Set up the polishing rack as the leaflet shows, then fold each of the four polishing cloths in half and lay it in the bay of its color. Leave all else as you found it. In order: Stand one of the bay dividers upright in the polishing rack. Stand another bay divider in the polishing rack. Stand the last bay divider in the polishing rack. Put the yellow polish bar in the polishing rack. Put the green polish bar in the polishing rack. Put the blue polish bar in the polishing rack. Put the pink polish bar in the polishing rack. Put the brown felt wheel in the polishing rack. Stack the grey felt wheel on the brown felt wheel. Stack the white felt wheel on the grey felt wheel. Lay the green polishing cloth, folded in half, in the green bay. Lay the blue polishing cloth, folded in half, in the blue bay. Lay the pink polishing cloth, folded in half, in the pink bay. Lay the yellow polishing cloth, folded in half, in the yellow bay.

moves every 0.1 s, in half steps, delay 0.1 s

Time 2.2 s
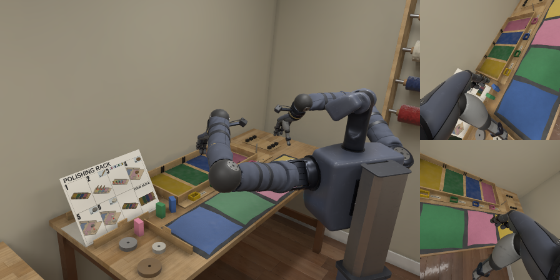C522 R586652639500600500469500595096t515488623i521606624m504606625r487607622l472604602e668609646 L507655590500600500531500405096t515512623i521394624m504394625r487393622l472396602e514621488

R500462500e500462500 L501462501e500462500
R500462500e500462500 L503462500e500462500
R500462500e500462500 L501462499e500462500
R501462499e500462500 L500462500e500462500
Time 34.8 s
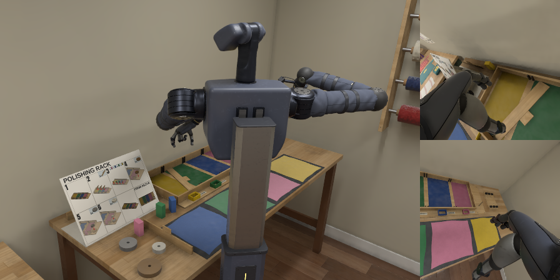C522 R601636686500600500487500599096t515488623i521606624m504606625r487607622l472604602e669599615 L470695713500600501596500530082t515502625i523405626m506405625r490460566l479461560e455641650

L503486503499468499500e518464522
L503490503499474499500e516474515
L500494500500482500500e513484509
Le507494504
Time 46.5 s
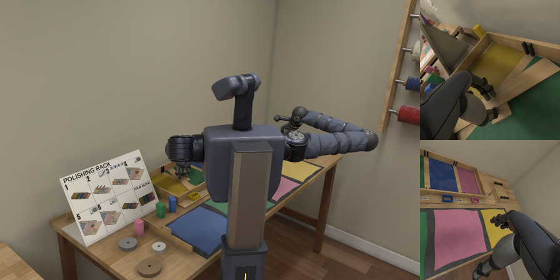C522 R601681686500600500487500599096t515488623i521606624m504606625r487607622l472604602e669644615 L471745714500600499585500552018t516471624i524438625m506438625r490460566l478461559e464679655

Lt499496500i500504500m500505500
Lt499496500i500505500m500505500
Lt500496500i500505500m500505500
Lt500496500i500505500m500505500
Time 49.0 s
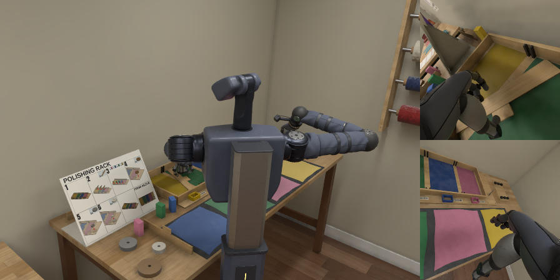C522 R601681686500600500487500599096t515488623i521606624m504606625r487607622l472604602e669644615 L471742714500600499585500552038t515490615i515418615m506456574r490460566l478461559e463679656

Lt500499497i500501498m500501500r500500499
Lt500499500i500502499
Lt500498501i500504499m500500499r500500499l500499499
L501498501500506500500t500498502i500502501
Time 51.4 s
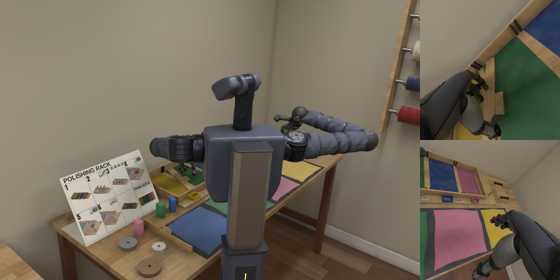C522 R601680686500600500486500599096t515488623i521606624m504606625r487607622l472604602e669644615 L476743717488599488580503440037t515489613i515418614m506456574r490460566l479461559e447675652

L503506500496532502500e478494494
L503506500497534500500e478494491
L503506500496534499500e478494491
L500510500496526499500e484496494
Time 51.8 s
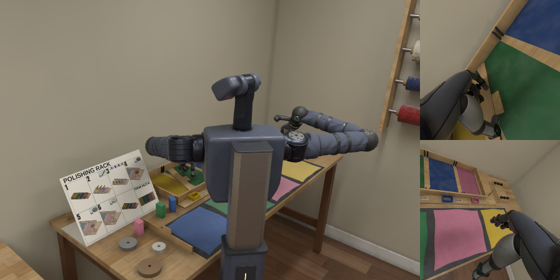C522 R601680686500600500486500599096t515488623i521606624m504606625r487607622l472604602e669644615 L476745717484598489559500419037t515489613i515418614m506456574r490460566l479461559e441673650

L500510500497516500500
L500506500499508501500
hold
hold
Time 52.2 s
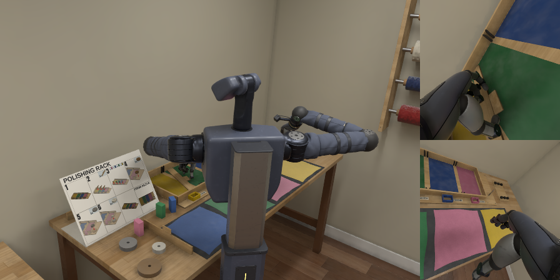C522 R601681686500600500487500599096t515488623i521606624m504606625r487607622l472604602e669644615 L476746717482598488552500415037t515489613i515418614m506456574r490460566l479461559e440673650

hold
L500502500
L499508501
L499512501
L500512500
L500510500
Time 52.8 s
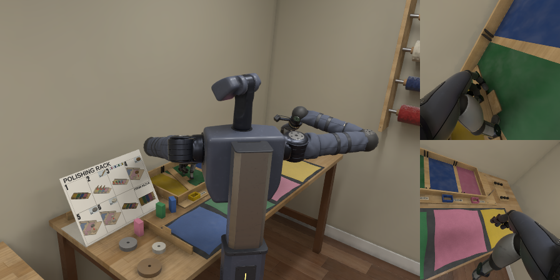C522 R601681686500600500487500599096t515488623i521606624m504606625r487607622l472604602e669644615 L476748717482598488553499415037t515489613i515418614m506456574r490460566l479461559e441674649

L500506500
L501504499
L501504499
L500506500
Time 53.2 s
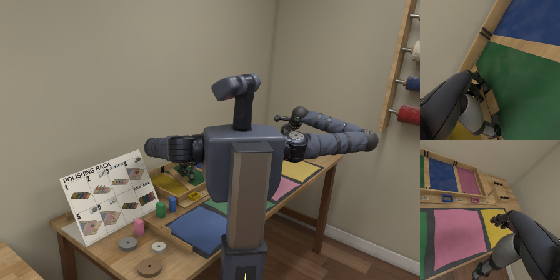C522 R601681686500600500487500599096t515488623i521606624m504606625r487607622l472604602e669644615 L476749717482598488553500415037t515489613i515418614m506456574r490460566l479461559e441675649

L500506500
L500500500i500499500
hold
hold
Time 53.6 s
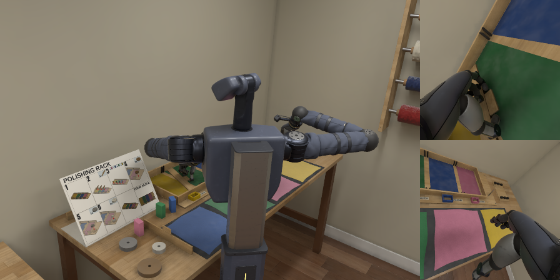C522 R601681686500600500486500599096t515488623i521606624m504606625r487607622l472604602e669644615 L476750717482598489553500415037t515489613i515418614m506456574r490460566l479461559e441675649

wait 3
Lt500499499i500501498
Lt500498500i500502500
L500502500t500495499i500505499m500500498r500500498l500500499
L500504500t500491499i501509499m500500497r500500497l500500497
L499504499t500499497i500500498m500500501r500500501l500500501
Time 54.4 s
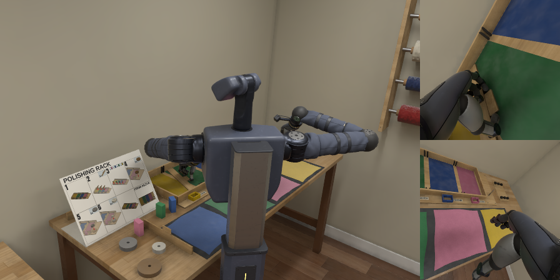C522 R601681686500600500487500599096t515488623i521606624m504606625r487607622l472604602e669644615 L476750717482598489553500415032t515486612i515421613m506456573r490460565l479461559e441675649

L499504499t500500499i500500499m500500501r500500501l500500501
Lt500500501i500501500m500500499r500499499l500499500
Lt500498500i500503499m500500497r500500497l500500498
L499502499m500500497r500500497l500500497
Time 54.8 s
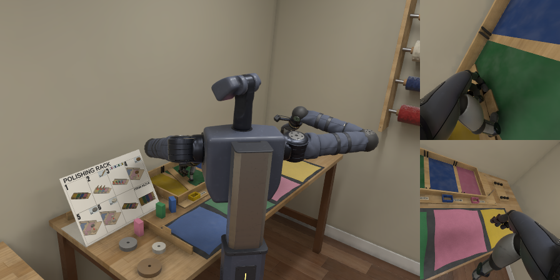C522 R601680686500600500487500599096t515488623i521606624m504606625r487607622l472604602e669644615 L476750717482598489553500415030t515485611i515422612m506456572r490459564l479461558e441675649

L499504499m500500497r500500497l500500498
Lt500498499l500499498
Lm500500498r500499498
hold
L500504500
Lm500500499
Ll500500499
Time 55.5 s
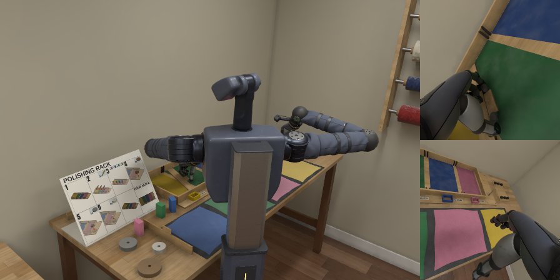C522 R601680686500600500486500599096t515488623i521606624m504606625r487607622l472604602e669644615 L476751717482598489553500415029t515484610i516423610m506456568r490459560l478460554e441676649

Lr500499499
Lm500500499
hold
Lr500500499
Lm500499499l501499499
hold
hold
hold
hold
hold
hold
hold
hold
hold
hold
hold
hold
hold
L499504499
L499506499
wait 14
L497500500
hold
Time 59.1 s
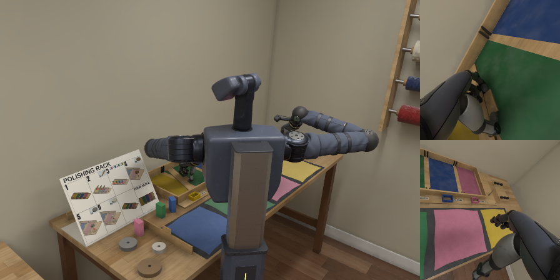C522 R601680686500600500487500599096t515488623i521606624m504606625r487607622l472604602e669644615 L476751717482598489553500415030t515484610i516423610m506455566r490458559l479459553e441676649

L497496500t501498499i500501499
L500492500
L500490500
L500490500t500499499i500501499
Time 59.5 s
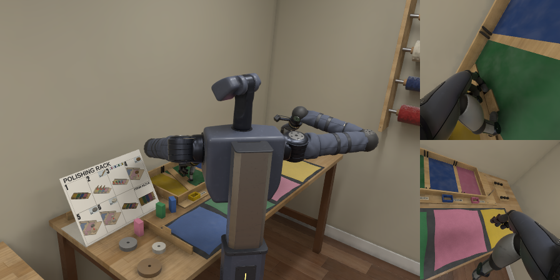C522 R601681686500600500487500599096t515488623i521606624m504606625r487607622l472604602e669644615 L476750717482598488553500415028t516483609i516424610m506455566r490458559l479459553e441675649

Lt499498499i500502499
L500500500t500497499i501503499m500500498r499499498l500500499
Lt501495497i501505497l500500498
Lt501496497m500500498
